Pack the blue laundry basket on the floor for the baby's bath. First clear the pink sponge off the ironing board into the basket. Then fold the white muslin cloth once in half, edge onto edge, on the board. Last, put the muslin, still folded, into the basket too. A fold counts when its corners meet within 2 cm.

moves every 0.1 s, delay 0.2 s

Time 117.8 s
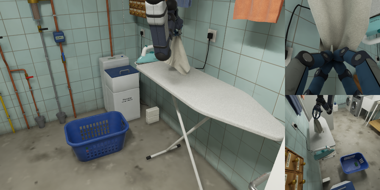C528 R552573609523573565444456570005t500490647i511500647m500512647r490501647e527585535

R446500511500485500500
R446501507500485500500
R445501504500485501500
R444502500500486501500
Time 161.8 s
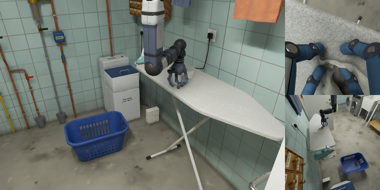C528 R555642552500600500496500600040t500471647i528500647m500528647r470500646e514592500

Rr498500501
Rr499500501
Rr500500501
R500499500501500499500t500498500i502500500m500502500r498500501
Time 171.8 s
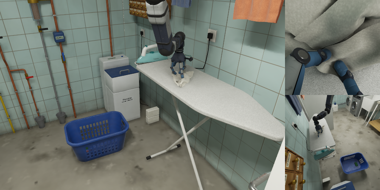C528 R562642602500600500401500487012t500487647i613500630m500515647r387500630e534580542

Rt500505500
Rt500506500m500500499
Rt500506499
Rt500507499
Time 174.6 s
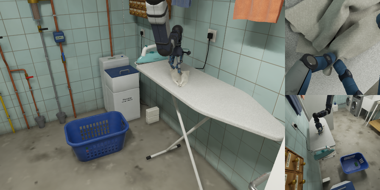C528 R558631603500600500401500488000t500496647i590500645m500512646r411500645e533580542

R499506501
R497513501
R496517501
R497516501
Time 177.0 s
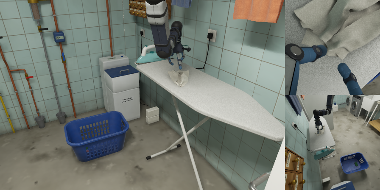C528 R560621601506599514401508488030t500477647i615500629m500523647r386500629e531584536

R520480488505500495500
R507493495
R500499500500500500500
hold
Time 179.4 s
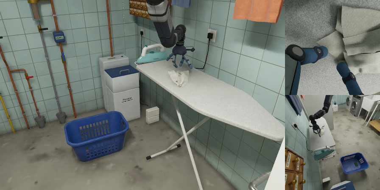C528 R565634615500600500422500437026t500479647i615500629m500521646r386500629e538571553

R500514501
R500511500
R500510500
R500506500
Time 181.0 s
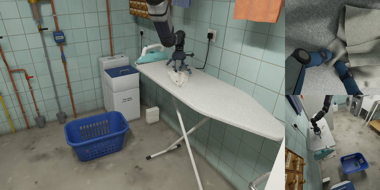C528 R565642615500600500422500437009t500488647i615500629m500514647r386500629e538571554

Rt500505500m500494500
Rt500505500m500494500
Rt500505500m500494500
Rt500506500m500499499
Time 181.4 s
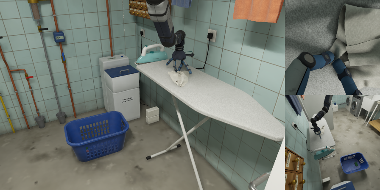C528 R565642615500600500422500437001t500493647i615500629m500510647r386500629e538571554

Rt500505498m500493497
Rt500508495i496500503m500487493r503500503
R499503499t500509494i494500505m500483492r506500505
Ri494500505r506500505
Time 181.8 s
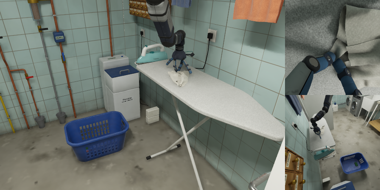C528 R565641615500600500422500437000t500495648i615500629m500511649r386500629e538571554

Ri494500505r506500505
Ri494500505r506500505
Ri493500505r507500505
Ri493500504r507500505
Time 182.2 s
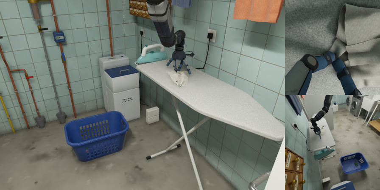C528 R565641615500600500422500437000t500494648i607500636m500509648r393500635e538571554

R501501500i494500504r507500504
R502494503i494500504r507500504
R503486506i493500504
R504480508i497500502r506500503
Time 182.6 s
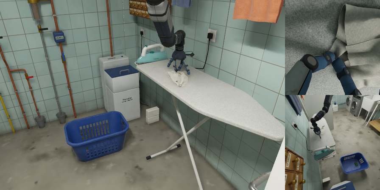C528 R565641615500600500422500437000t500494648i599500641m500509648r402500641e538570554

R505478509i499500500
R506475511500502500500i499500500r504500502
R507473513500504500500i499500500r504500502
R507472514500504500500i497500501
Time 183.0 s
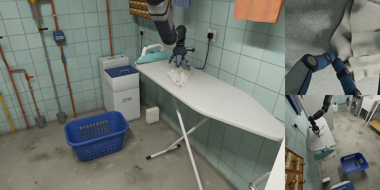C528 R567633618500600500422500437000t500494648i595500643m500509648r407500644e539568556

R508471515500505500500i497500501
R508471515500505500500i496500502
R507473514500504500500
R504483508
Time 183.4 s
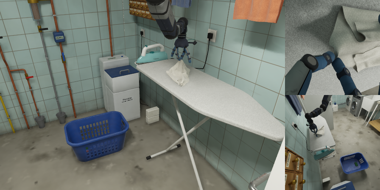C528 R570621624500600500418500443000t500494648i592500644m500509648r410500645e542561562

R501494503499501500500
R500500499
hold
hold
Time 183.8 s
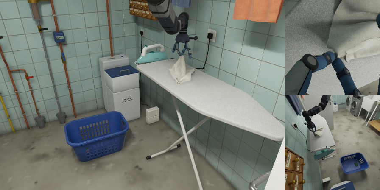C528 R571615627500600500416500445000t500494648i590500645m500509648r410500645e544555566

hold
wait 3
R503511508506499498500
R507522516512499495500
R508527518514498493500
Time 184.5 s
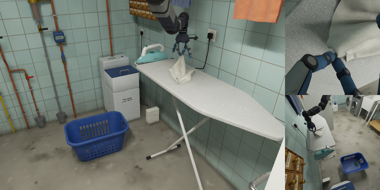C528 R572616629501600503417503445000t500494648i590500645m500509648r410500645e544556566

R508526518515498493500
R507525516513498494500
R506523515511499495500
R506521514509499496500
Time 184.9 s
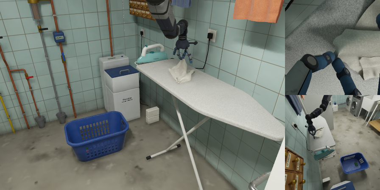C528 R575627636510597522419521445000t500494648i590500645m500509648r410500645e542562562

R505521512507499496500
R505519512507499496500
R504517511506499497500
R503512506
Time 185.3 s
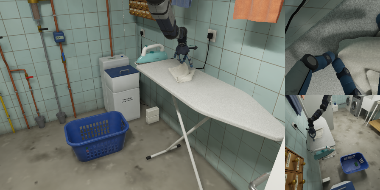C528 R578636642515593533421531446000t500494648i590500645m500509648r410500645e542561562

R502504503502500499500
hold
hold
hold
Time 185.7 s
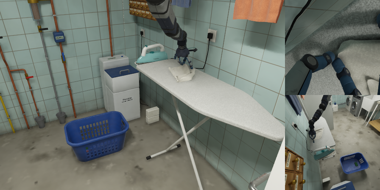C528 R579638644516592536422534447000t500494648i590500645m500509648r410500645e543559564

hold
R500500499t500504496i504500498m500492494r494500497
R500499499t500493498i509500495m500504497r483500490
R500499500t500485499i518500489m500512499r483500490
R500498501t500484500m500514500r487500491
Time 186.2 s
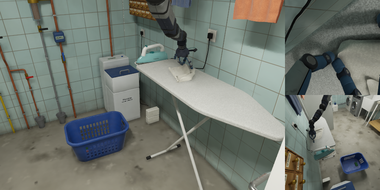C528 R579639644516592536422534447000t500493647i592500644m500509648r407500644e543559564

R500498501t500490500i513500491m500511501r488500491
Ri510500492m500505500
R500498500
R500494499499500501500
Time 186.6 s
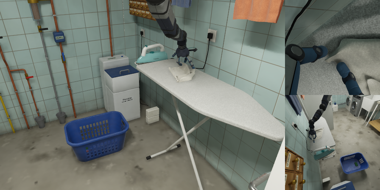C528 R579638644516592536422534447028t500478646i611500632m500522647r386500630e543560563

R500489498498500501500
R500480497497500501500
R498475493495501502500
R497474487493503504500
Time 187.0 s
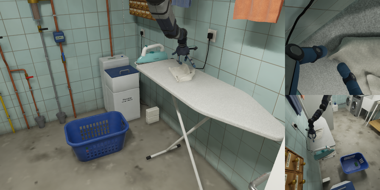C528 R579634643515593534422532447028t500478646i615500629m500522646r386500630e543560563

R496476479492505505500
R495481471491508506500
R494485466490511507500
R494486465489513508500
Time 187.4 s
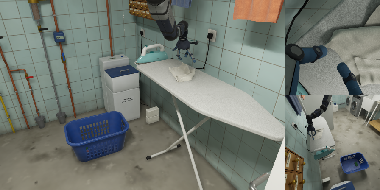C528 R577623634511597523416521450028t500478646i615500629m500522646r386500630e542564559

R494486464488513507500
R494485465489513507500
R495487466489512506500
R496492479492507504500
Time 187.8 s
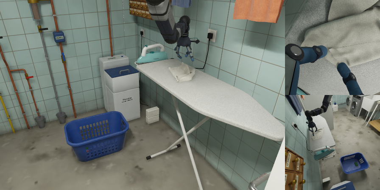C528 R574617621505600509408508462028t500478646i615500629m500522646r386500630e542567557

hold
hold
hold
R506500486502507499500
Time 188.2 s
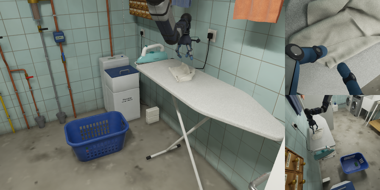C528 R573615613500600500405500470028t500478646i615500629m500522646r386500630e543568555

R512500473504514498500
R514502466505517498500
R513501469506517498500
R512501470507515496500
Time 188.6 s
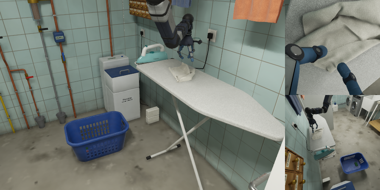C528 R576615606502600504402503483028t500478646i615500629m500522646r386500630e543572550

R512500472508514495500
R512500472508515495500
R513501470507516497500
R513501468505516498500
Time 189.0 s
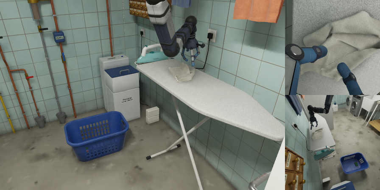C528 R582614592511598515401510509028t500478646i615500629m500522646r386500630e540582534

R514500467504517499500
R515500467503517500500
R514500469502516500500
R509500480500510500500
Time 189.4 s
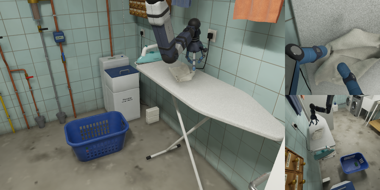C528 R588615579517597519407510534028t500478646i615500629m500522646r386500630e537586525

R503500493500504500500
hold
hold
B500501500
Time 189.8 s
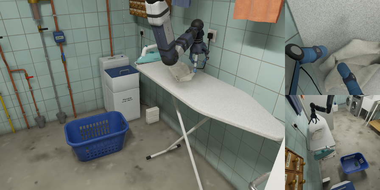C528 R591615573518597518410509543028t500478646i615500629m500522646r386500630e537587522

B501507500
B503520499
B506534499
B508546499
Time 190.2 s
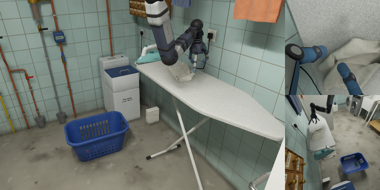C528 R589615576519597518410509543028t500478646i615500629m500522646r386500630e535587525

B509555498
B509560498
B510561498
B510558498
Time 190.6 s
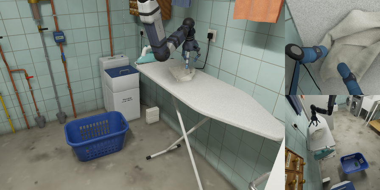C528 R580615593519597518410509543028t500478646i615500629m500522646r386500630e528587539

B509552498
B507542499
B505530499
B502516499
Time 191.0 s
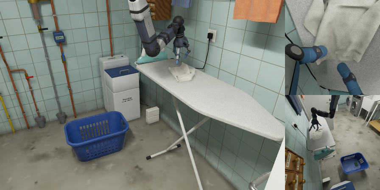C528 R569615614519597518411509544028t500478646i615500629m500522646r386500630e516587561

hold
hold
hold
hold
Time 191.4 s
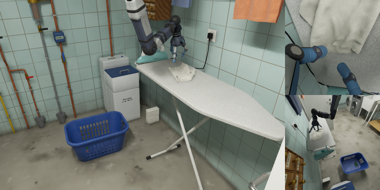C528 R566615619519597517411509544028t500478646i615500629m500522646r386500630e511587569

hold
R500504501500507502500
R500508502501514505500
R499509502501517505500
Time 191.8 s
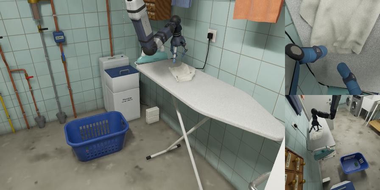C528 R566615619518597517412508547028t500478646i615500629m500522646r386500630e512587568

R499509502501518504500
R499509502502518504500
R499509502502517504500
R499509502502517504500
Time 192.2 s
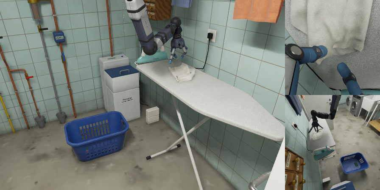C528 R566619620516598514425502566028t500478646i615500629m500522646r386500630e512587569

R500509502501517504500
R500509502500517504500
R499509502500517505500
R499508502499517506500
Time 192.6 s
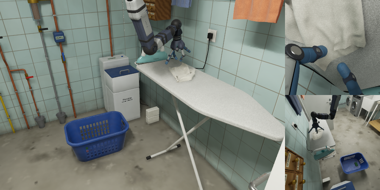C528 R565623621513598512447497585028t500478646i615500629m500522646r386500630e512586570

R500508502497517506500
R500508503496516506500
R499508503497516506500
R499509502497517505500
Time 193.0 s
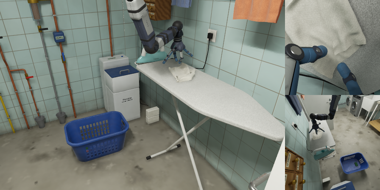C528 R565627621508599507468496595028t500478646i615500629m500522646r386500630e514585572

R500509502497517504500
R500509502498517503500
R499508502498516502500
R499505501499510501500
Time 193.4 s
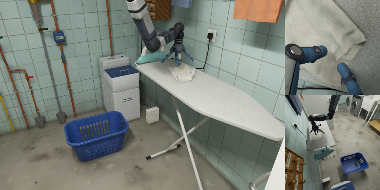C528 R565631622501600501496499600028t500478646i615500629m500522646r386500630e517583575

R500502501
hold
hold
R500510500500502500500
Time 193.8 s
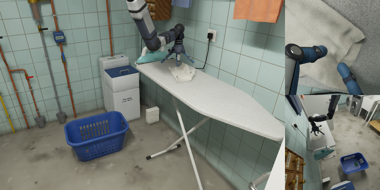C528 R564632622500600500505500600028t500478646i615500629m500522646r386500630e518583576

R500519500500503501500
R499518499500503501500
R500513500
R500511500
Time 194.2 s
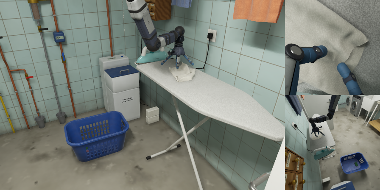C528 R564637622499600500508500600028t500478646i615500629m500522646r386500630e517583576

R500509500
R500506500
hold
hold
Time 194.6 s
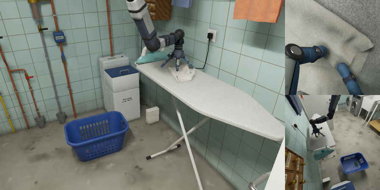C528 R564642622499600500508500600028t500478646i615500629m500522646r386500630e517583575

Rt500501500m500499500
Rt500504500m500496500
hold
Rt500504500m500496500
Rt500504500m500495500
Rt500504500
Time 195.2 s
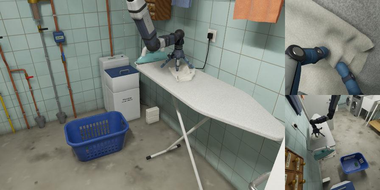C528 R564642622500600500508500600022t500481646i615500629m500519646r386500630e517583575

Rt500504500m500495500
Rt500505500m500495500
Rt500505500m500495500
Rt500505500m500495500
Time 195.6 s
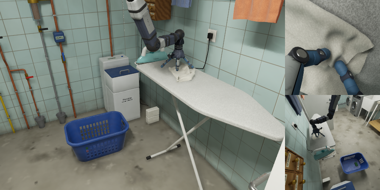C528 R564642623500600500508500600014t500485647i615500629m500515647r386500630e517583575

Rt500505500m500494500
Rt500505500m500494500
Rt500506500m500494500
R499502499t500506499m500493499
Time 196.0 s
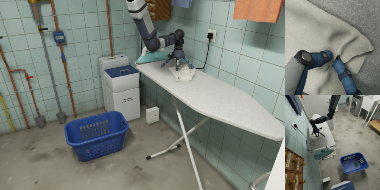C528 R564642623500600500508500600004t500490647i615500629m500510647r386500630e517583575

Rt500507499m500498499
R499503498499500500500t500505497i499500501m500493496
Rt500509495i496500503m500487493r501500501
Rt500511494i494500505m500482491r505500505
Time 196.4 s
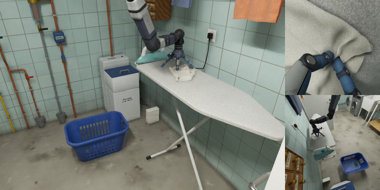C528 R564641623500600500508500600000t500493648i615500629m500509649r386500630e517583575

Ri494500505m500483492r508500507
Rt500510494i494500505m500484492
R499503499t500510494i494500505r506500505
Ri493500505m500485492r506500504
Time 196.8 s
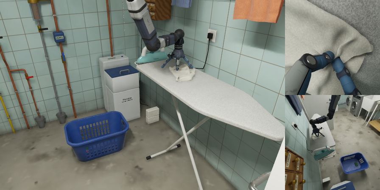C528 R564641623500600500508500600000t500493648i608500634m500509648r393500636e517583575

Ri493500504
Ri494500504
Ri493500504r499500499
Ri493500504
